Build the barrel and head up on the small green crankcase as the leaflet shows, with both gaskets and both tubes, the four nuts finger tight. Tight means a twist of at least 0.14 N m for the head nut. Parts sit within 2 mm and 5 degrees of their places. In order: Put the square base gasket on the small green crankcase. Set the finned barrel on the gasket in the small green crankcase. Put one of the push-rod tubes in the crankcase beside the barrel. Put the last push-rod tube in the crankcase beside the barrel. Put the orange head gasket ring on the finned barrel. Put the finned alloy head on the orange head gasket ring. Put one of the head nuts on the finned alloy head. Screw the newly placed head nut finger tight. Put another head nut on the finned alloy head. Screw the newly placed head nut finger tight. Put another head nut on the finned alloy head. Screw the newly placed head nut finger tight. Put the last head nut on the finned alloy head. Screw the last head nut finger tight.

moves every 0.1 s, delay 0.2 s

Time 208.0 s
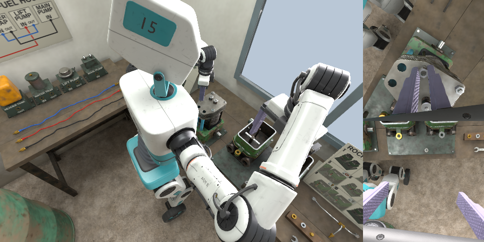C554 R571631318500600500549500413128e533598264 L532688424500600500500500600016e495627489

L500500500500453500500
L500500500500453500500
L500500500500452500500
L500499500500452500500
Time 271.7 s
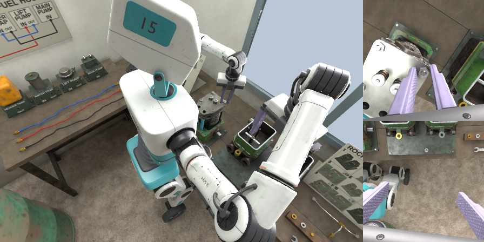C554 R571631318500600500549500413128e533598264 L564692421500600500600500500025e513631475

L500500500500445500500
L500500500500445500500
L500500500500445500500
L500500500500444500500
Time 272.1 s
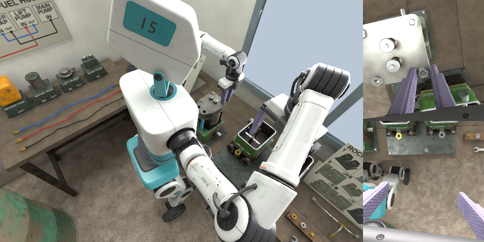C554 R571631318500600500549500413128e533598264 L564693421500600500567500574025e512627475

L500500500500444500500
L500500500500445500500
L500500500500445500500e497487497
L500500500501445500500
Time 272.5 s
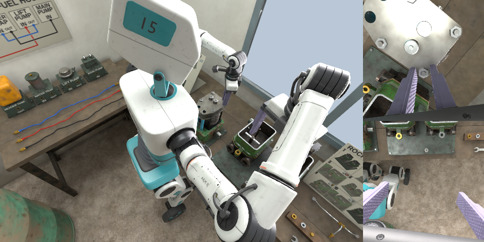C554 R571631318500600500549500413128e533598264 L564693421500600500479500598025e511624474

L500499500501445500500
L500499500500445500500
L500500500500445500500
L500500500500445500500
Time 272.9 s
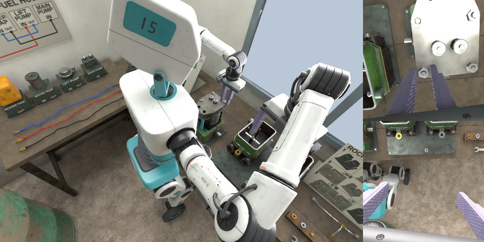C554 R571631318500600500549500413128e533598264 L564692421500600500419500559025e510619472

L500500500500446500475
L500500500500456500500
L500500500500468500500
L500500500500483500500
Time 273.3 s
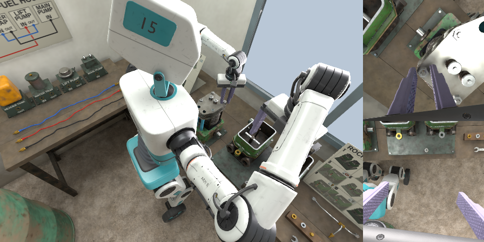C554 R571631318500600500549500413128e533598264 L564693421500600500401500486025e509615471

hold
hold
L500500500500500500500
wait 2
L500500500500522500500
L500500500500545500500
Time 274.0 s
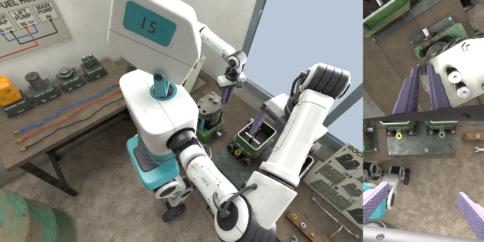C554 R571631318500600500549500413128e533598264 L564693421500600500404500471016e509614471

L500500500500553500500
L500500500500553500500
L500500500500553500500
L500500500500553500500e501507503
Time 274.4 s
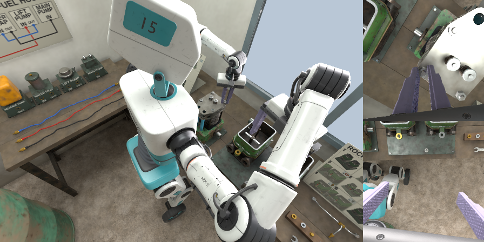C554 R571631318500600500549500413128e533598264 L564693421500600500410500543016e510619472

L500500500500553500500
L500500500500553500500
L500500500500553500500
L500500500500553500500
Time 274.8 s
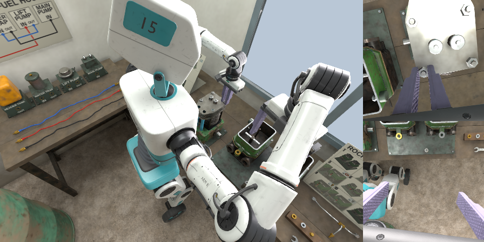C554 R571631318500600500549500413128e533598264 L564693421500600500468500595016e511623474

L500500500499553500500
L500500500499554500500
L500500500500554500500
L500500500500553500500
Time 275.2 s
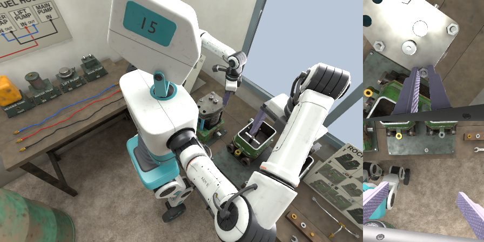C554 R571631318500600500549500413128e533598264 L564693421500600500546500589016e512627475

L500500500500553500500e501503500
L500500501500553500500
L500500501500553500500
L500500501500553500500
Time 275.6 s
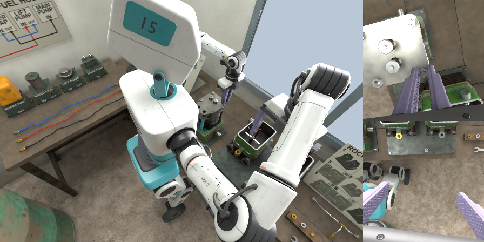C554 R571631318500600500549500413128e533598264 L564693421500600500596500528016e512629475

L500500501500553500500
L500500501500553500500
L500500501500553500500
L500500501500553500500
